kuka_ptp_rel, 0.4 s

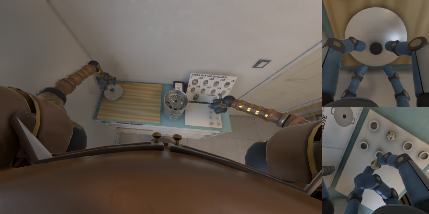R joints 77 71 -133 104 38 -54 -109, 529 -459 114, 22 -12 -97, -93 26 -24, 96, tips 0 -141 158, 18 1 179, 0 -26 113, -19 1 180. L joints 64 60 -100 60 68 -68 48, 668 585 123, 0 0 -100, -70 -71 0, 64, tips 0 42 179, 41 0 179, 0 -41 179, -41 0 179. Torso joints 649. Base. Camera 96 6 1049, 39 4 -92, 10 -100 0

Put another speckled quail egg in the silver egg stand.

R: PTP_REL {A1 -0.20, A2 6.15, A3 4.42, A4 10.68, A5 4.32, A6 -6.49, A7 1.37}
R: GRIP(95.3)
L: PTP_REL {A1 -0.17, A2 -0.07, A3 0.03, A4 -0.31, A5 0.04, A6 0.09, A7 -0.13}
L: GRIP(63.8)
SET_torso({t1 0.9})
